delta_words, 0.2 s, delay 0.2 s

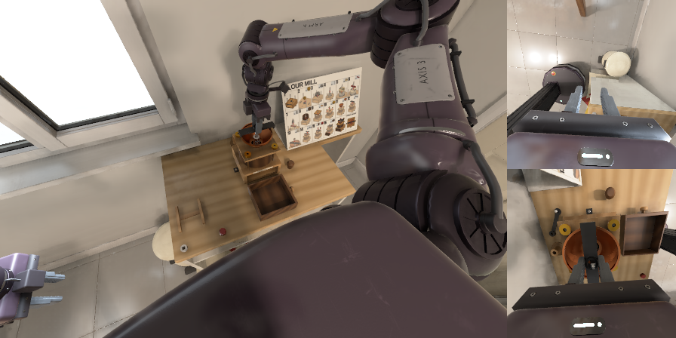R 13 477 506, -1 100 0, 36 1 -93, 24. L -452 501 5, 0 100 1, -39 -1 92, 35. Base. Head -33 56. Camera 713, 0 83 56, 100 0 0

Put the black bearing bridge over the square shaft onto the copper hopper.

R left 1 down 15 tipaway 0 close 13 L left 1 near 1 B500500500
